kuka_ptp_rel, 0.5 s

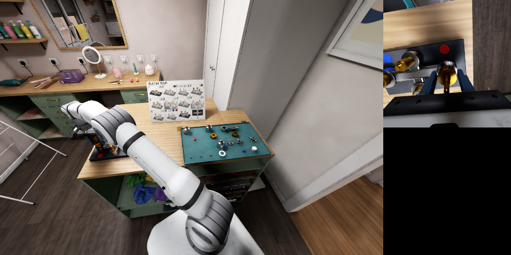R joints -26 55 53 0 72 -128, 696 316 86, -1 -1 -100, 44 90 -1, 46. Torso joints 480. Base. Head -31 43. Camera -5 107 657, 63 -38 -68, -51 -86 0

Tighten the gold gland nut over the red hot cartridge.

PTP_REL {A1 0.06, A2 0.23, A3 -0.45, A4 0.09, A5 0.42, A6 -2.61}
GRIP(30.3)
